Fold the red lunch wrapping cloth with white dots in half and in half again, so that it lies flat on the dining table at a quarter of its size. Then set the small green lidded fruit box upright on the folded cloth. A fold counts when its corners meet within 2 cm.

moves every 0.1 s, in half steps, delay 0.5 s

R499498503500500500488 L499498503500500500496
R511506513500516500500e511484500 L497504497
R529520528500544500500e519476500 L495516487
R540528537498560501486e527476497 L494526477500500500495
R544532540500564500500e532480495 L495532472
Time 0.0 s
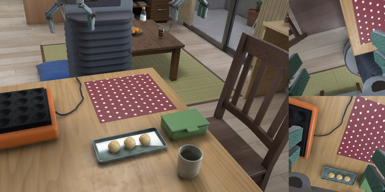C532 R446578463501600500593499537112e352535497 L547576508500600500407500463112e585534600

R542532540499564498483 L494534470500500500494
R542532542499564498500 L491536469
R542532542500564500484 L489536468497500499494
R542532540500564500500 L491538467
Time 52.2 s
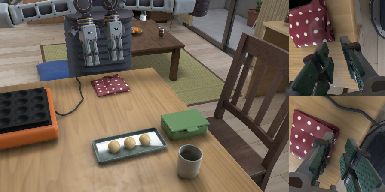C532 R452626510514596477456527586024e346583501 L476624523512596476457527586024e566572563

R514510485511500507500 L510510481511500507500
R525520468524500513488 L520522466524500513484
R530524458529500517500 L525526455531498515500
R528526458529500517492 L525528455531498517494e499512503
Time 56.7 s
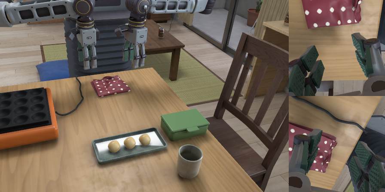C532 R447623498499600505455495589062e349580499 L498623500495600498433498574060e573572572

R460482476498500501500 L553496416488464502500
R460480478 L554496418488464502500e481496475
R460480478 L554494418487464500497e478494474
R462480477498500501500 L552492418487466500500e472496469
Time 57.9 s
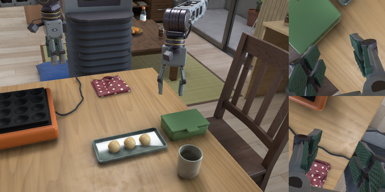C532 R421612481500600501454499589062e326569511 L534621444502596473400502502056e560570557

R496494501498500501500 L504494494
L501496502497498499500
hold
hold
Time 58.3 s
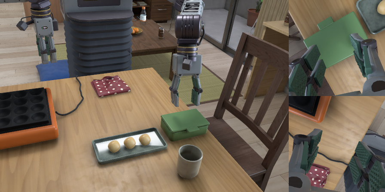C532 R415609478500600501455500589062e323567514 L542621429506594468402500481056e549569549

L502514493
L504532486
L504538486
L503534490
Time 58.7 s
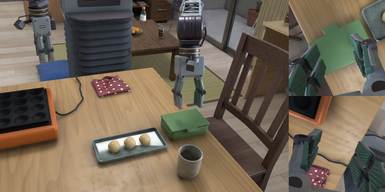C532 R415609477500600500455500589062e322567515 L543621428507594467402500479056e548568549

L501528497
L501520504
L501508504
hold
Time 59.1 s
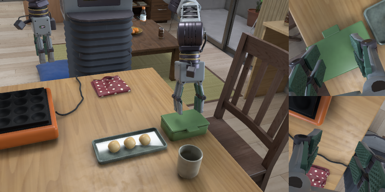C532 R415609477500600500455500589062e322567515 L544628425507594467402500479056e543570546

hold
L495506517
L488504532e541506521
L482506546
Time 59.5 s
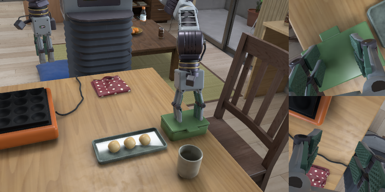C532 R415609478500600500454500589062e322567515 L544631425507594466402500479057e540571545

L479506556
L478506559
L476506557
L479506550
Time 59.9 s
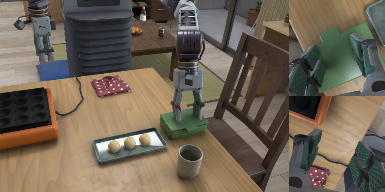C532 R415609477500600500455500589062e322567514 L542631427507594466402500479057e545572548

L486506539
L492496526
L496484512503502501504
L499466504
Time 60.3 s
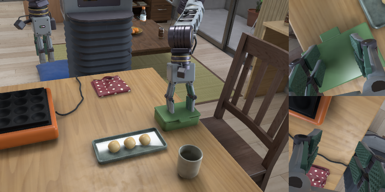C532 R415609478500600500455500589062e322567515 L537631439508594466402500479056e558574557

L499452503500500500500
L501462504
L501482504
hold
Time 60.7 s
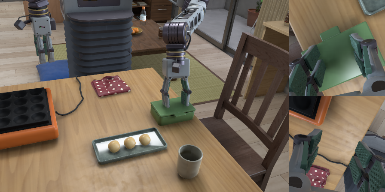C532 R415609477500600500455500589062e322567514 L535630444507594466402500480060e562575560

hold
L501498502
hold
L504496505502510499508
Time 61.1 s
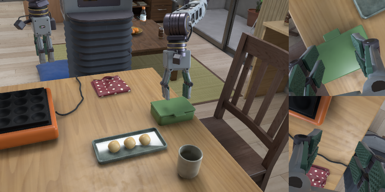C532 R415609477500600500455500589062e322567515 L535623444507594466402500480061e562572560

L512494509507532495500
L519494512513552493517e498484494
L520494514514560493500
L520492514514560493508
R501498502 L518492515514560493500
